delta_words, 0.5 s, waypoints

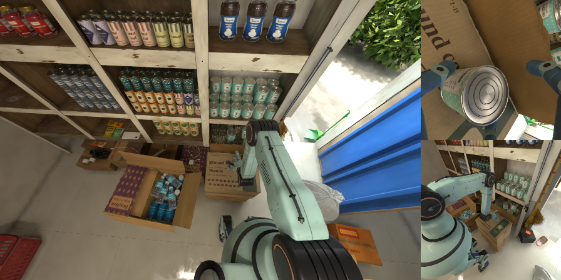R 186 944 409, -3 67 75, 85 -37 37, 100, tips 0 -58 146, 51 29 146, -51 29 147. Base. Camera 1079, 0 85 53, 100 0 0

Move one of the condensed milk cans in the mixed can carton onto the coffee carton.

R down 3 near 1 tipaway 12 ccw 1 tipleft 1 open 1t500499500i500500500m500500500 B500500500
